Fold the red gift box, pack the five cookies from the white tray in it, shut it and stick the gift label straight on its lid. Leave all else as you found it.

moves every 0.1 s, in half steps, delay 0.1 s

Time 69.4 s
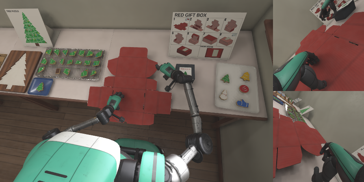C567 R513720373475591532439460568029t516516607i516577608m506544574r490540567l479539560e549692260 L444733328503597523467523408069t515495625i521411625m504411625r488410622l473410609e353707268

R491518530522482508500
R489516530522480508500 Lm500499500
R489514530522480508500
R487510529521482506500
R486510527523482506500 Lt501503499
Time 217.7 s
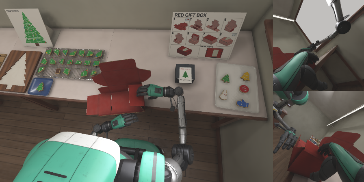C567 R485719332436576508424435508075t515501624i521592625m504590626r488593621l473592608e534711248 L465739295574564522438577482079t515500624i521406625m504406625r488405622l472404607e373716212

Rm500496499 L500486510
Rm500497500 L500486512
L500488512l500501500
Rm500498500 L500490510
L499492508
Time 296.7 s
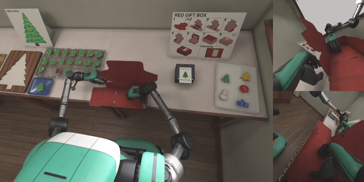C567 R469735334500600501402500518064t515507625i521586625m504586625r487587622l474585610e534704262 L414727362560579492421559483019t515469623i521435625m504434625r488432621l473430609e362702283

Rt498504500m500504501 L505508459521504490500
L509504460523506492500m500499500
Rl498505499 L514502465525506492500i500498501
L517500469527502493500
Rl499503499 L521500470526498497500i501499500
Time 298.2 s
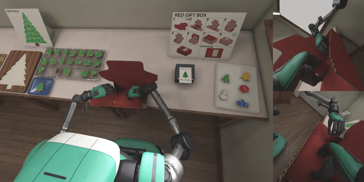C567 R469735333499600501402499518065t515507624i521587625m504587625r487587622l473589609e534704262 L429726344544580541415551491025t515473624i521432626m504434625r488432621l473430609e355714250

Rt498505500i500499500 L521500494500474512500
Rm500503501 L524500496498474511500m500498500
L522498498496474511500
Rt498505501 L520498501496474511500
L519498503495472509500m500498501
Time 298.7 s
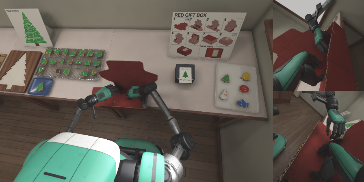C567 R469735333499600502402499518065t515507624i521586625m504587625r487587622l473589609e534704262 L434726342522585548415541467025t515473624i521433626m504433625r488432621l473430609e361717244

Rt498506501 L519498503493474509500
L515500504495480507500
L511502504497486507500m499499500
Rm500502501 L505502505499492504500
hold
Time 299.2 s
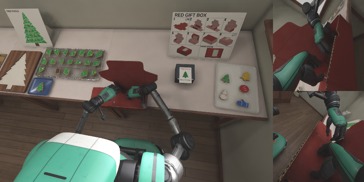C567 R469735333500600501402500518064t515507625i521586625m504587625r487587622l473589609e534704262 L437725342510587548420535452025t515473624i521433626m504432626r488432621l473430609e371721243

L501502504
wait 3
Rt499506499
L501504506m501500500
hold
R502526500
Rm501501501
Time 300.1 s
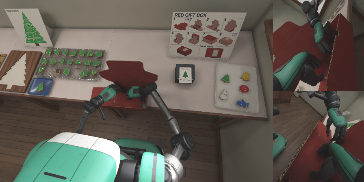C567 R469735333499600502402499517065t515507624i521586625m504587625r487587622l473589609e534704262 L437726342509587548420535452025t515473624i521433626m504433625r488432621l473430609e371721243

hold
Rt498506501 L503502504500498500500
L505500505500494500500
L507500505500490500500m499499500
Rm500501501 L511502506498486500500
L513502506498482500500e529506493
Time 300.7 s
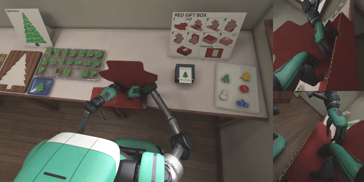C567 R469735334500600501402499518065t515507624i521586625m504587625r487587622l473589609e534704262 L438725342507587549422536448025t515473624i521433626m504433625r488432621l473430609e375722242

Rt498507500 L514502508500482500500e520504499
L514502508500482500500e514502502
L516502507500482500500e515502505
L516502507500482500500e515502505
Rt498507501m500500502 L513502506500482500500e516502507
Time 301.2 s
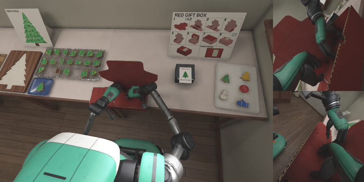C567 R469735334500600501402499518065t515507624i521586625m504587625r487587622l473589609e534704262 L441725343499587549432536436025t515473624i521433626m504433625r488432621l473430609e380723242

L509502507500486500500m501499500e512502508
L507502507500490500500
Rt498507500 Le503500506
Rt499503500i500499500m500499500
Rt500506499i500496500m500498499
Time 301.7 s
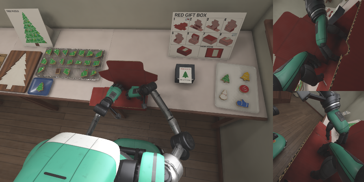C567 R469735334499600502402499518064t515507625i521586625m504586626r487587622l473589609e534704262 L443725344494587549439536429025t515473624i521433626m504433625r488432621l473430609e381723243

Rt500511499i500494500m500497499
Rt500511500i500496500 L500502502498502500500
Rt500508500i500498500m500498500 L496498501498506500500
Rt500506500i500499500m500500501 L490496500496512499500m499500501
Rt500505500 L481490497495522495500
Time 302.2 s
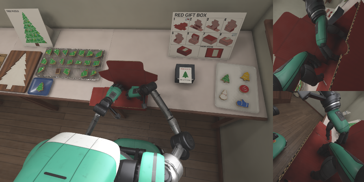C567 R469735334500600501402500517063t515507624i521585625m504584625r487587622l473589609e534704262 L442725344496587549437535431025t515473624i521433626m504432625r488432621l473430609e378723244

Rt500504500i500499500m500501500 L474484492493528493500
L469478487493530493500
Rt500503501i500500501 L465474486493530493500
L458468483490530492500
L454464480488528492500
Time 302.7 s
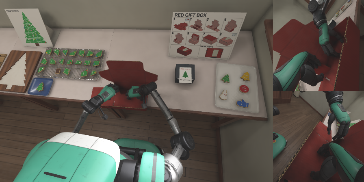C567 R469735334500600501402499517063t515506624i521585625m504584625r487587622l473589609e534704262 L436721340510589543424536445025t515473624i521433626m504433626r488432621l473430609e363718248

Rt500502500i500501500 L449464476486528492500m500500499
L449466474486526492500e441462498
L452476470488524492500
L455488463491522493500
L456496457491518493500
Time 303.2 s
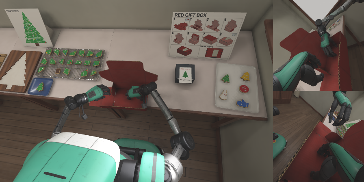C567 R469735334499600501402499517064t515506624i521585625m504585625r487587622l473589609e534704262 L423711331527592529415537463025t515473624i521433626m504433625r488432621l473430609e344707246

L459498450491516493500
L462500446491516493500e489490447
L466502445491516493500
L472504444491514495500
L478508443491512495500
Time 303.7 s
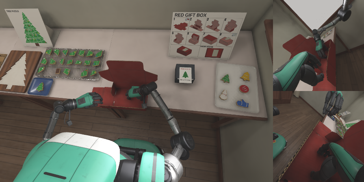C567 R469735334499600501402499517064t515506624i521585625m504585625r487587622l473589609e534704262 L413711317536591519413540473025t515473624i521433626m504433625r488432621l473430609e340704232

L483520438493508495500
L487532439493506497500
L492542457496504499500
L499550480496504499500
L502560498
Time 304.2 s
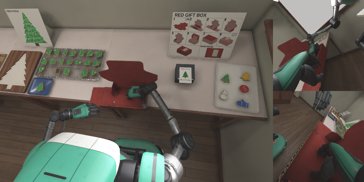C567 R469735334499600501402499517064t515506624i521585625m504585625r487587622l473589609e534704262 L409718302540591513412542476025t515473624i521433626m504433625r488432621l473430609e344703216

L501564506
L499554508
L499536508
L501518506
hold
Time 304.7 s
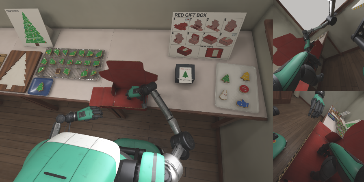C567 R469735334499600501402499517064t515506624i521585625m504585625r487587622l473589609e534704262 L409730303540591511412542477025t515473624i521433626m504433625r488432621l473430609e346704216

hold
hold
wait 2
L500498502
hold
hold
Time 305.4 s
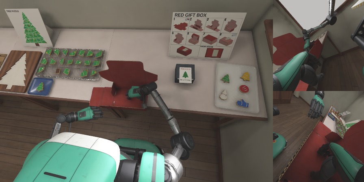C567 R469735334499600501402499517064t515506624i521585625m504585625r487587622l473589609e534704262 L409730303540591511412542477025t515473624i521433626m504433625r488432621l473430609e346704215

hold
L502500510
L501500520
L502500532
L501500542
L500500547500502498500
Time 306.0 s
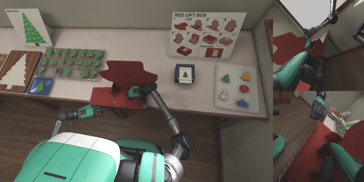C567 R469735334499600501402499517064t515506624i521585625m504585625r487587622l473589609e534704262 L410730308540591511412542477025t515473624i521433626m504433625r488432621l473430609e345706222

L496498547500504498500
L494498548500506500500
L496498547500508500500
L500500547500510500500r499499501
L504500544500510500500
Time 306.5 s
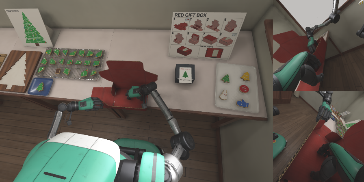C567 R469735334499600501402499517064t515506624i521585625m504585625r487587622l473589609e534704262 L409730320542590508411543483025t515473624i521433626m504433625r488433621l473430609e344707236

L514498544500510500500
L522500543500510500500
L529500538500510502500
L532498533500512502500
L535496528500516500500m501500501
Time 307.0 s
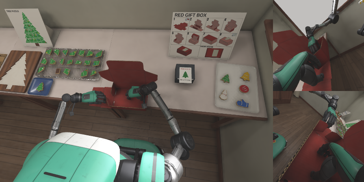C567 R469735334499600501402499517064t515506624i521585625m504585625r487587622l473589609e534704262 L415729329542591504410542492025t515473624i521433626m504433625r487432622l473430609e347708251

L539498524498518500500m501499501
L542498521498518500500
L544498517500516502500m500499500
L544498509501516504500
L543498501501514506500
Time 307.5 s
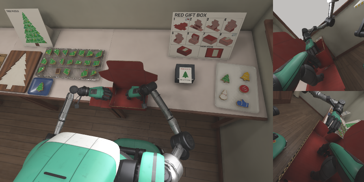C567 R469735334499600501402499517064t515506624i521585625m504585625r487587622l473589609e534704262 L425728333541591497409541506025t515473624i521433626m505433625r487432622l473430609e354709264

L541494491502512510500
L540494485502508512500m499499500
L537496477500506510500
L530500474499502508500i499498500
L522502476501500506500
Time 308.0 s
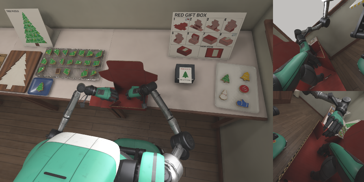C567 R469735334499600501402499517064t515506624i521585625m504585625r487587622l473589609e534704262 L435727328532595495406532513025t515473624i521434626m504432625r487432622l473430609e356709268

L513502481m500501500
L507500491
hold
Li501499500
L500502502
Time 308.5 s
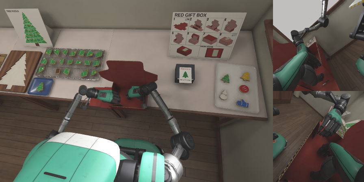C567 R469735334499600501402499517064t515506624i521585625m504585625r487587622l473589609e534704262 L436727325531595496406531513025t515473624i520433626m504433625r487432622l473430609e356709266

hold
hold
L500502502
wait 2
L497486507t500502500i500497499m500498500r500498500l500498500
L494470511
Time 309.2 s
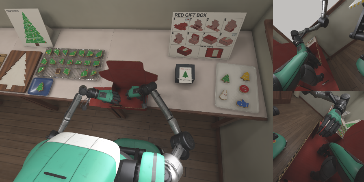C567 R469735334499600501402499517064t515506624i521585625m504585625r487587622l473589609e534704262 L436727325531595496406531513025t515473624i521432625m504433625r487432622l473430609e356709267

L489456516496498499500
L483450517493494497500
L474456513486488492500
L467464508481482487500i500500501
L464474502477480484500i500501501
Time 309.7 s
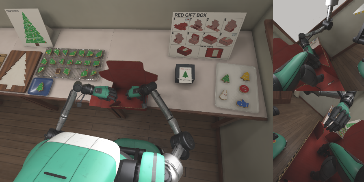C567 R469735334499600501402499517064t515506624i521585625m504585625r487587622l473589609e534704262 L431715328535593492407536505029t515475624i521429625m504431625r487430622l473428609e353707268

L463482498477480484500
L463490496477478484500
L465498496477478486500
L468504493477480486500
L468508491479480483500
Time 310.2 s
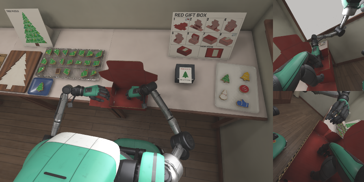C567 R469735334499600501402499517064t515506624i521585625m504585625r487587622l473589609e534704262 L422711326551584482415547479029t515475624i521430625m504431625r487430622l473428609e349708257

L470508491479480483500
L472510489477480486500
L472510489477480486500
L472510489477478484500
L474512488477478484500
